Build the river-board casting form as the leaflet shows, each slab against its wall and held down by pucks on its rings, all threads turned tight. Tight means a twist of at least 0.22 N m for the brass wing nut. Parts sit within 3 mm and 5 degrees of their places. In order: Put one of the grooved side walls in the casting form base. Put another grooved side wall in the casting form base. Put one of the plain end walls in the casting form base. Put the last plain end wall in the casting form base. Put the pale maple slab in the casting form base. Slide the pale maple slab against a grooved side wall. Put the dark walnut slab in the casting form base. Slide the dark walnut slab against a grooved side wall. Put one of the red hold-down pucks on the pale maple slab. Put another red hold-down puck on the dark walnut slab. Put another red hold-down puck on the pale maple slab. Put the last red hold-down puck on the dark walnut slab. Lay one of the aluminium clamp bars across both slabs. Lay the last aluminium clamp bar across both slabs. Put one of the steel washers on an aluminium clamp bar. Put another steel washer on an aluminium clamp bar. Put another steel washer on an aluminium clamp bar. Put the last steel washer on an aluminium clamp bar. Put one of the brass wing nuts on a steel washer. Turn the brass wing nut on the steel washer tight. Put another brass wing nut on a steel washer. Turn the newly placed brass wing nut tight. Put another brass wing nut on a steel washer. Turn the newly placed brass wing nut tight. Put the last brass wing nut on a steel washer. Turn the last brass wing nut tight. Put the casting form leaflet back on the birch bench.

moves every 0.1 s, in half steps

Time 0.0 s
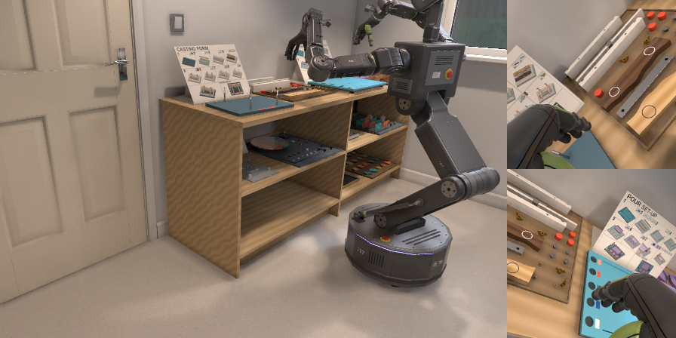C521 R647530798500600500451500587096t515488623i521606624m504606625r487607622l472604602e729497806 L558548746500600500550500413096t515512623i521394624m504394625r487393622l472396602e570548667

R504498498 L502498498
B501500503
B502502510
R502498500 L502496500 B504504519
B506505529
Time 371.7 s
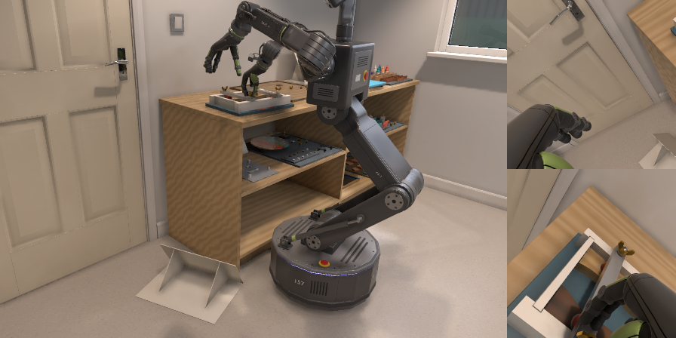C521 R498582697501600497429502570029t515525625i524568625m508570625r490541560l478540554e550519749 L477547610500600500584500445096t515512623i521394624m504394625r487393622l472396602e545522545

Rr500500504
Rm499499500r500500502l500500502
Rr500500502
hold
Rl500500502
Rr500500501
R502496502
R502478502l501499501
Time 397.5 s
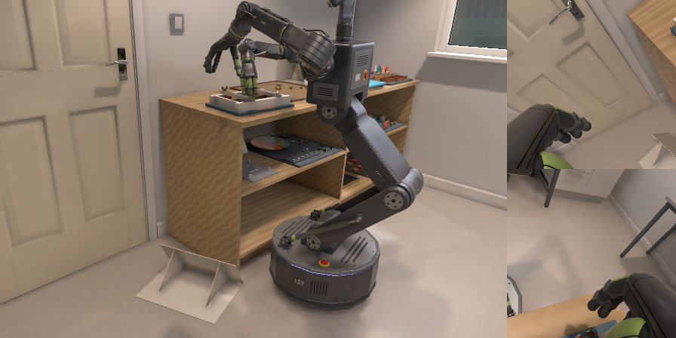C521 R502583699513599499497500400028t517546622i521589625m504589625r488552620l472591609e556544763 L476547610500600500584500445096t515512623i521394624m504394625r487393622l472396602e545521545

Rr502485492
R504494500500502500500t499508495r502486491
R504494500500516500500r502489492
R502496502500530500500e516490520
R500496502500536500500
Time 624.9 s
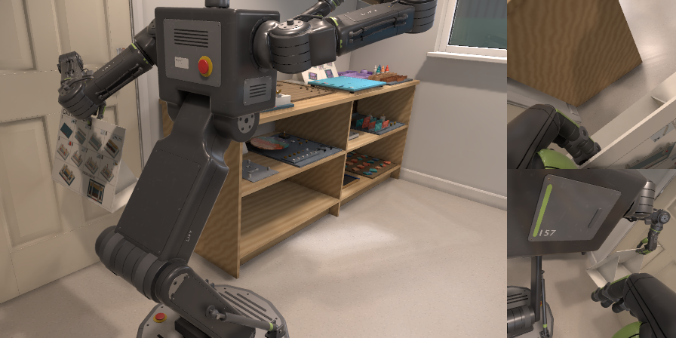C521 R539521557500599487400500497096t516488623i521604625m504606626r487607622l472603603e595493503 L354596607481595477440470426000t515459624i523447625m506447625r491460561l480462554e375560536

L501458530502476502500
L503458528502478500500
L503456528500478500500
L503458528500478500500
L503458528500476502500
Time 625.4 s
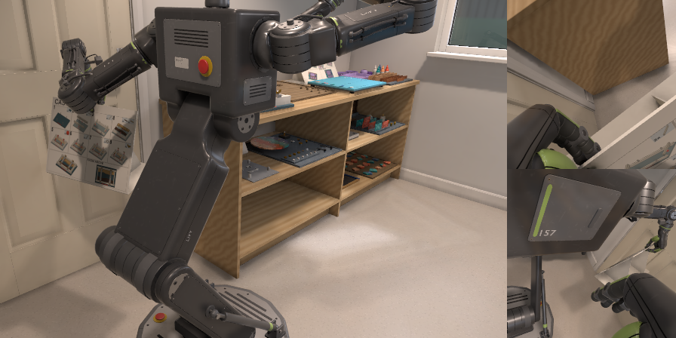C521 R539521557500599487400500497096t516488623i521604625m504606626r487607622l472603603e595493503 L355586614487596474456471415000t515459624i523447625m506447625r491460561l480462554e372558543

L503458528500476502500e485482523
L503458526500478500500e483478522
L501458526500478500500
L501458528500476500500
L503458528500476500500
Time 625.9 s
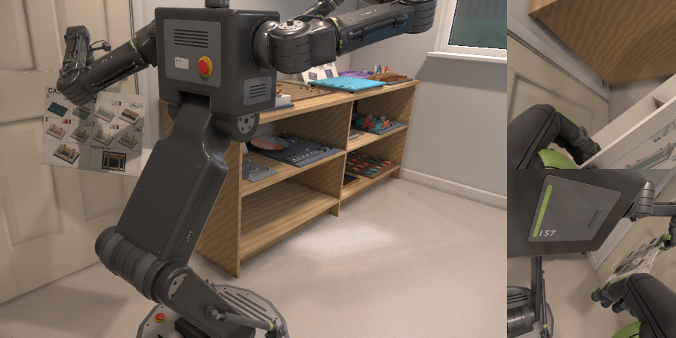C521 R539521557500599487400500497096t516488623i521604625m504606626r487607622l472603603e595493503 L355574623494595471478470407000t515459624i523447625m506447625r491460561l480462554e369553550

L503458528502478502500
L503456526502478502500
L503456526500478500500
L501458526500476500500
L501458526500476502500
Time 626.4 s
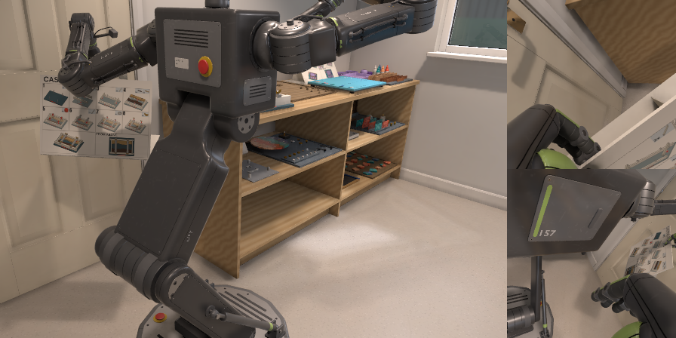C521 R539521557500599487400500497096t516488623i521604625m504606626r487607622l472603603e595493503 L355564631500596471499471404000t515459624i523447625m506447625r491460561l480462554e366549558

L503458526500478502500
L503458528500478500500
L503458526500478500500
L501458526500476502500
L501458526500476502500
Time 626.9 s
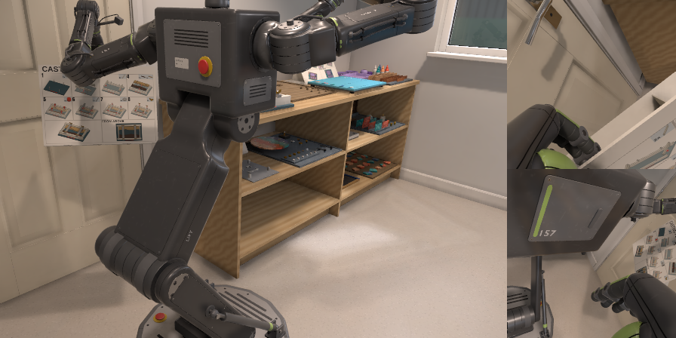C521 R539521557500599487400500497096t516488623i521604625m504606626r487607622l472603603e595493503 L356553638506595471521470407000t515459624i523447625m506447625r491460561l480462554e365542567

L503458526500478500500
L503458526500478500500
L503458526500478502500
L503456526500476502500
L501456524500476500500
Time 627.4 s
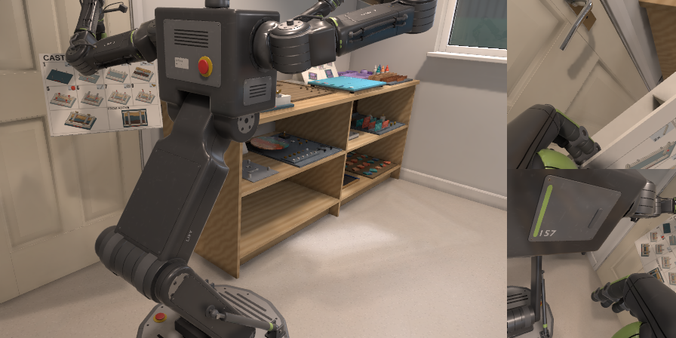C521 R539521557500599487400500497096t516488623i521604625m504606626r487607622l472603603e595493503 L356542646512596473541470414000t515459624i523447625m506447625r491460561l480462554e366535577

L501458524500478500500
L501458524500478502500
L501458526502478502500
L503458525502478500500e505460527
L504462521500480500500e504460519
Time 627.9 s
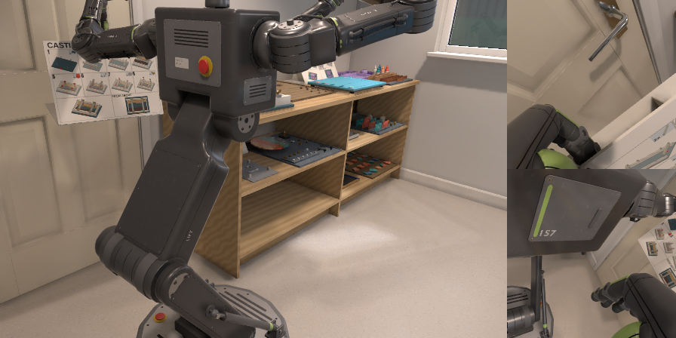C521 R539521557500599487400500497096t516488623i521604625m504606626r487607622l472603603e595493503 L356532654517596476558471424000t515459624i523447625m506447625r491460561l480462554e367526586

L502470516500484500500e504466517
L501478512500488500500e504476515
L501484506e503484508
L502490500500498502500
hold
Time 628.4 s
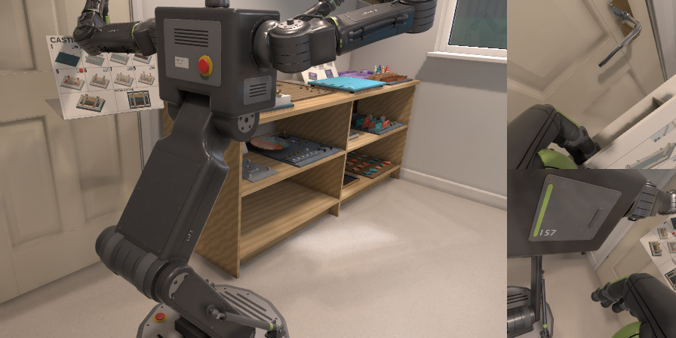C521 R539521557500599487400500497096t516488623i521604625m504606626r487607622l472603603e596493503 L357528657519596477564471429000t515459624i523447625m506447625r491460561l480462554e368521589

hold
hold
hold
L501494494
L501492494
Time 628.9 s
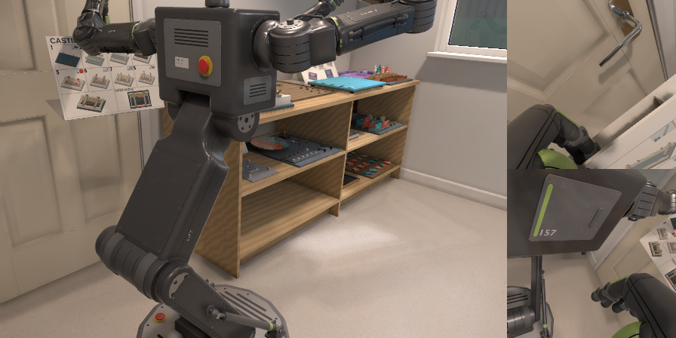C521 R539521557500599487400500497096t516488623i521604625m504606626r487607622l472603603e596493503 L356528656519596477564471429000t515459624i523447625m506447625r491460561l480462554e368521589

hold
hold
hold
hold
hold
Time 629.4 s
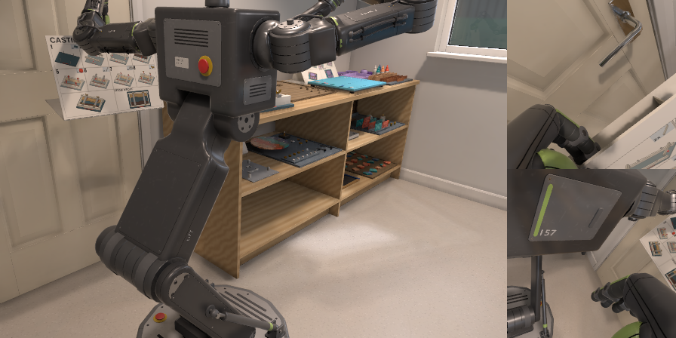C521 R539521557500599487400500497096t516488623i521604625m504606626r487607622l472603603e596493503 L356528656519596477564471429000t515459624i523447625m506447625r491460561l480462554e368521589

hold
hold
hold
hold
hold
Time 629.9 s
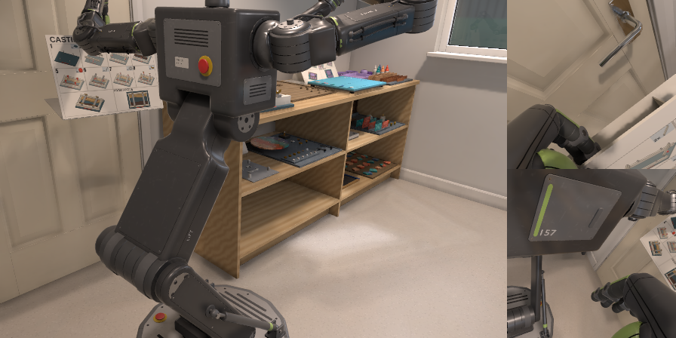C521 R539521557500599487400500497096t516488623i521604625m504606626r487607622l472603603e596493503 L356528656519596477564471429000t515459624i523447625m506447625r491460561l480462554e368521589

hold
hold
hold
hold
hold
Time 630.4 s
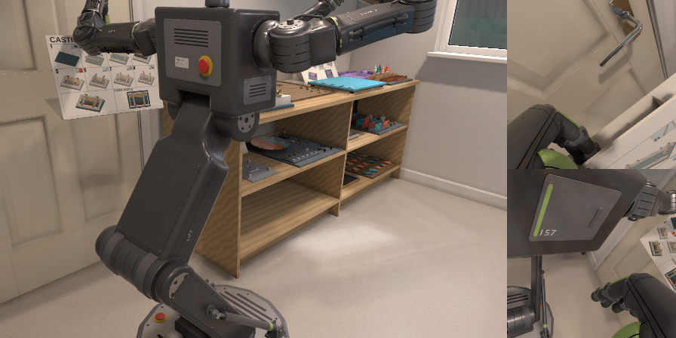C521 R539521557500599487400500497096t516488623i521604625m504606626r487607622l472603603e596493503 L356528656519596477564471429000t515459624i523447625m506447625r491460561l480462554e368521589

hold
hold
hold
hold
hold
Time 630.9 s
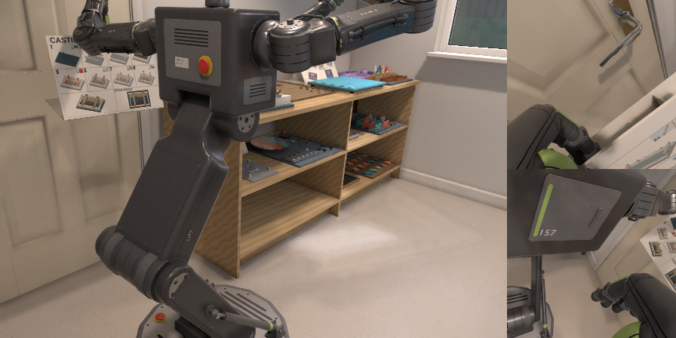C521 R539521557500599487400500497096t516488623i521604625m504606626r487607622l472603603e596493503 L356528656519596477564471429000t515459624i523447625m506447625r491460561l480462554e368521589

hold
hold
hold
hold
hold
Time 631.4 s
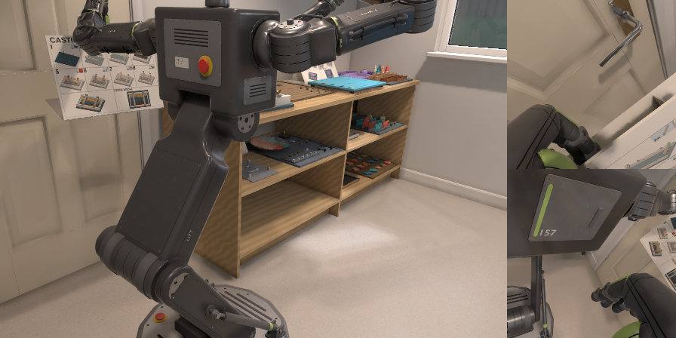C521 R539521557500599487400500497096t516488623i521604625m504606626r487607622l472603603e596493503 L356528656519596477564471429000t515459624i523447625m506447625r491460561l480462554e368521589

hold
hold
hold
B504500501
B513501502
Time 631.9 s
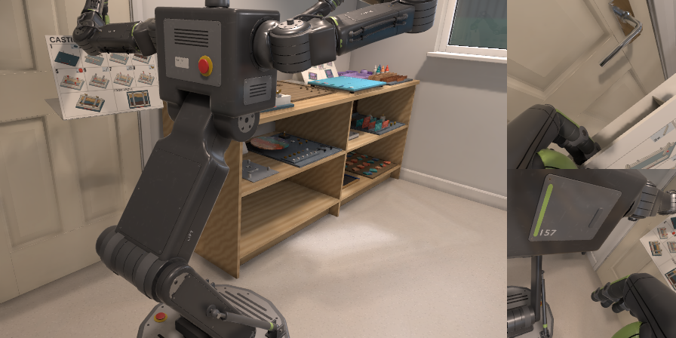C521 R539521557500599487400500497096t516488623i521604625m504606626r487607622l472603603e596493504 L356528656519596478564471429000t515459624i523447625m506447625r491460561l480462554e368521590

L504496500500498500500 B523502504
B533502506
B541503507
B548504508
B554504509
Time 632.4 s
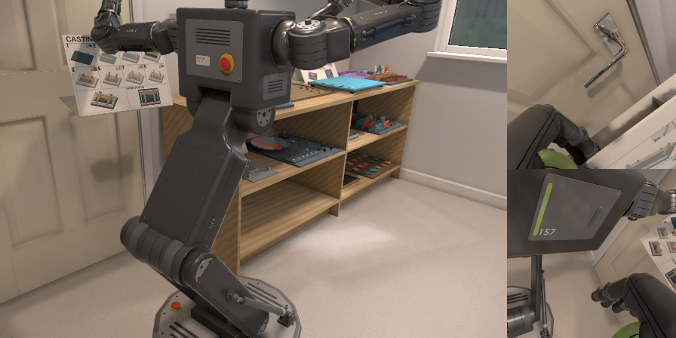C521 R551521577500599487400500495096t516488623i521604625m504606626r487607622l472603603e607493522 L366528671519596478566471431000t515459624i523447625m506447625r491460561l480462554e378521603

B557504510
B558505510
B558505510
B556504509
B551504509
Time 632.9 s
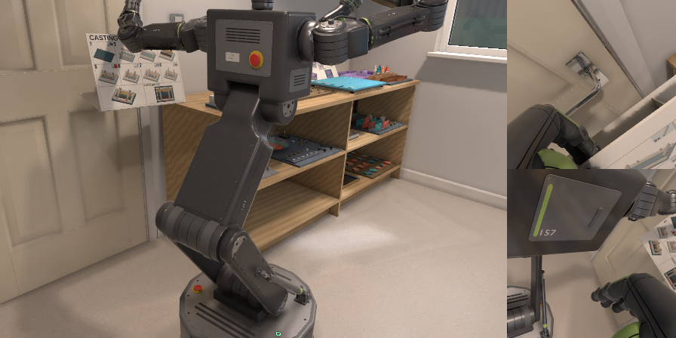C521 R567521606501599486400500491096t516488623i521604625m504606626r487607622l472603603e625493553 L378528694520596479569471434000t515459624i523447625m506447625r491460561l480462554e392521625

B545504508
B538503506
L497496492 B529502505
B519501503
B508500502
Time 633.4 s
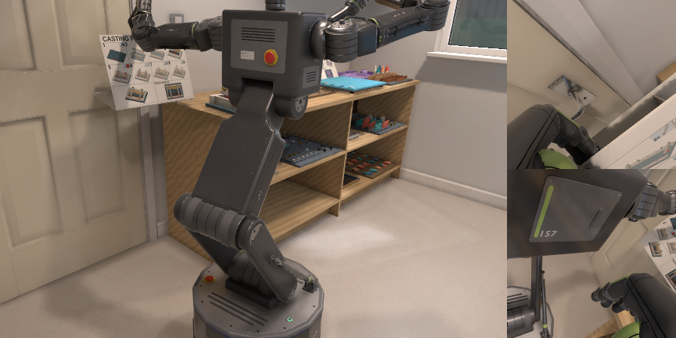C521 R575521622501599486401499489096t516488623i521604625m504606626r487607622l472603603e635493571 L384528705521596479570471435000t515459624i523447625m506447625r491460561l480462554e400521638

B504500500
B509499500
B517498500
B525497500
B533496500
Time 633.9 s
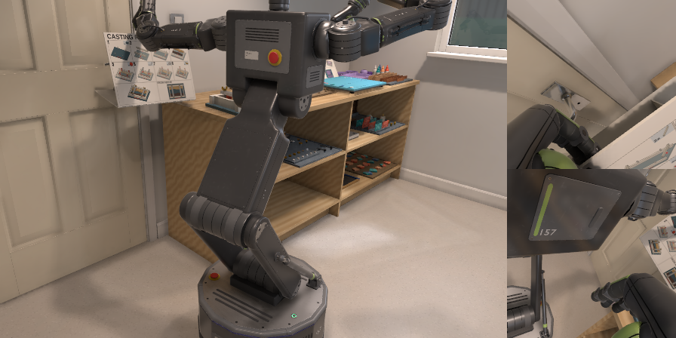C521 R579521627501599487401500489096t516488623i521604625m504606626r487607622l472603603e639493577 L389528710521596480570471435000t515459624i523447625m506447625r491460561l480462554e405521644

B540495500
B546495500
B550495500
B554494500
B558493500
